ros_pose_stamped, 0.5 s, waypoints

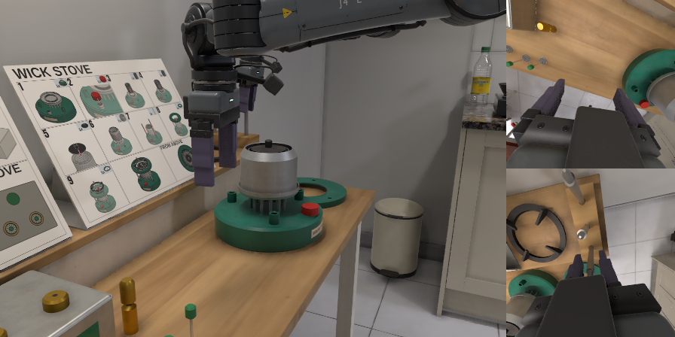R 528 -281 219, 13 1 -99, 7 -100 0, 32. L 242 290 212, 0 0 -100, 24 -97 0, 94. Base. Camera -135 834 400, 48 -83 -27, -87 -50 0
right_pose: {position: {x: 0.5280, y: -0.2813, z: 0.2187}, orientation: {x: -0.997, y: -0.034, z: -0.068, w: 0.004}}
right_gripper: {position: 0.0316}
left_pose: {position: {x: 0.2417, y: 0.2903, z: 0.2121}, orientation: {x: -0.992, y: -0.123, z: 0.000, w: 0.000}}
left_gripper: {position: 0.0940}
base: {forward: 0.0000, left: 0.0000, turn_left: 0.000}

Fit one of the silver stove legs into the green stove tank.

right_pose: {position: {x: 0.5282, y: -0.2813, z: 0.2188}, orientation: {x: -0.997, y: -0.034, z: -0.070, w: 0.000}}
right_gripper: {position: 0.0020}
left_pose: {position: {x: 0.2419, y: 0.2902, z: 0.2121}, orientation: {x: -0.992, y: -0.122, z: 0.000, w: 0.000}}
base: {forward: -0.0001, left: 0.0001, turn_left: 0.000}
